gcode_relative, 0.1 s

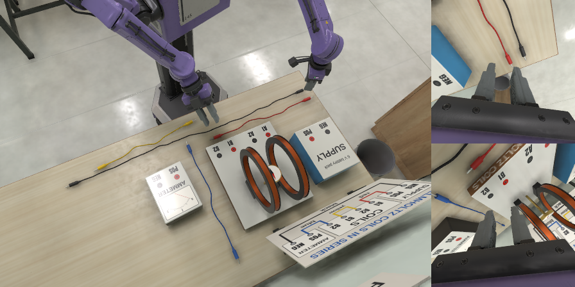R 511 -260 159, 68 2 -73, 46 76 46, 28. L 620 123 152, 4 6 -100, -64 77 2, 28. Base. Camera 846 -562 1059, -27 27 -93, 64 77 4

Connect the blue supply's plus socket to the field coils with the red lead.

T1 G91 G1 X1.7 Y4.2 Z-4.5 A0.5 B0.1 C-2.5 S28.0
T2 G91 G1 X0.7 Y3.8 Z-5.6 A0.5 B0.0 C1.5 S27.9
